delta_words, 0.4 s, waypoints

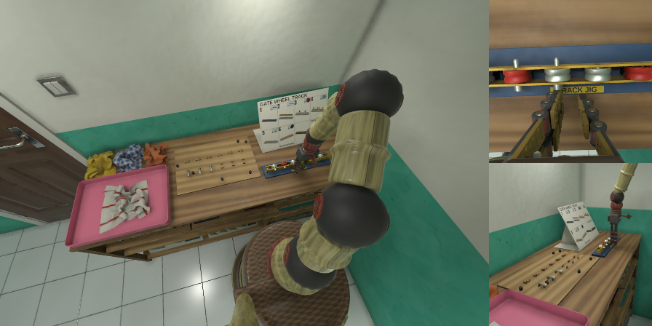R 300 883 505, 0 100 0, 97 0 25, 23. Base. Camera 932, 0 85 52, 100 0 0

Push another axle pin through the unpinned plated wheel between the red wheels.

R left 11 up 30 near 15 tipaway 0 B500500500
